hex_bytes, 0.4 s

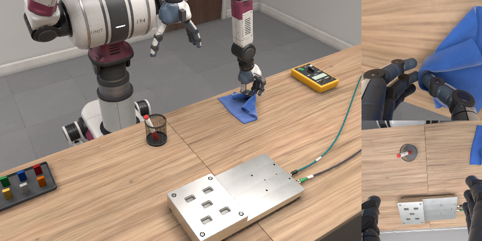R -23 511 1014, 0 100 0, 86 0 51, 126, tips 0 -75 145, 23 74 147, 0 74 147, -23 74 147. L 303 859 1267, 29 94 16, -83 33 -45, 1, tips 0 9 144, 23 -16 147, 0 -10 149, -23 -16 147. Camera 920, -1 62 78, 100 1 0

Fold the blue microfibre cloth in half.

8007FF8008008008000008008008008008008008008008008008008008087178E26667F7807FFF800800800800800800800800800800800800
